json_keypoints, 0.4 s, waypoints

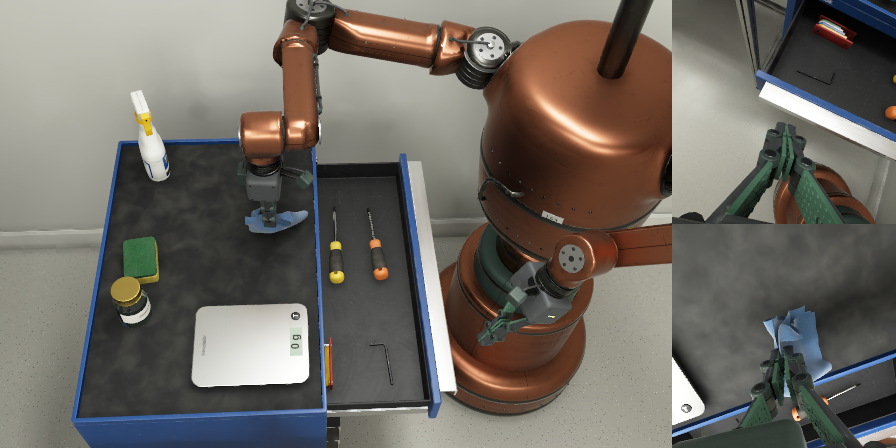R 608 -370 180, -4 -3 -100, -77 -63 5, 3. L 515 116 163, 36 -25 -90, -57 -82 0, 0. Camera 1183 295 1369, -45 -38 -81, -67 74 2
{"right": {"points": [612.7, -366.7, 300.1, 616.6, -362.8, 179.7, 598.8, -377.6, 180.8]}, "left": {"points": [472.2, 145.3, 271.0, 509.6, 107.3, 163.0, 521.0, 123.8, 163.0]}}

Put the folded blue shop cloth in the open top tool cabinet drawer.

{"right": {"points": [610.9, -364.0, 321.7, 616.5, -359.6, 201.3, 596.6, -375.9, 202.5]}, "left": {"points": [473.4, 144.3, 271.5, 510.0, 106.9, 163.1, 521.4, 123.3, 163.1]}}
